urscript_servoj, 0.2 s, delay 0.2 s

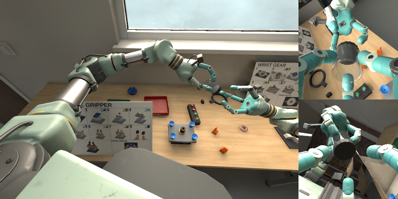R joints 63 47 -81 70 -20 87 -131, 540 -157 1157, -2 98 21, -11 20 -97, 60, tips 0 -38 146, 33 19 147, -33 19 146. L joints 78 29 -74 93 -78 54 -139, 532 -68 1192, 0 -90 -44, -99 -5 10, 36, tips 0 24 146, 22 -14 146, -23 -14 146. Torso joints 489. Base. Head 21 49. Camera 101 27 1522, 61 24 -75, 36 -93 0
servoj([1.1023, 0.8198, -1.4136, 1.2135, -0.3569, 1.5163, -2.2893]) # right
rq_move(148) # right
set_thumb([0.000, -0.038, 0.146]) # right
set_index([0.033, 0.019, 0.147]) # right
set_middle([-0.033, 0.019, 0.146]) # right
servoj([1.3579, 0.5143, -1.2834, 1.6264, -1.3620, 0.9379, -2.4212]) # left
rq_move(191) # left
set_thumb([0.000, 0.024, 0.146]) # left
set_index([0.022, -0.014, 0.146]) # left
set_middle([-0.023, -0.014, 0.146]) # left
set_torso([0.489])
set_base([0.000, 0.000, 0.0000])
set_head([0.3686, 0.8491])

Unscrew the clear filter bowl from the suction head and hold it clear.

servoj([0.9923, 0.7455, -1.3264, 1.1707, -0.2654, 1.5961, -2.3985]) # right
rq_move(147) # right
set_thumb([0.000, -0.037, 0.147]) # right
set_index([0.033, 0.019, 0.146]) # right
set_middle([-0.032, 0.019, 0.147]) # right
servoj([1.3415, 0.5051, -1.2553, 1.5922, -1.3311, 0.9488, -2.4831]) # left
rq_move(218) # left
set_thumb([0.000, 0.008, 0.139]) # left
set_index([0.004, -0.002, 0.137]) # left
set_middle([-0.003, 0.000, 0.136]) # left
set_base([0.000, 0.000, -0.0003])
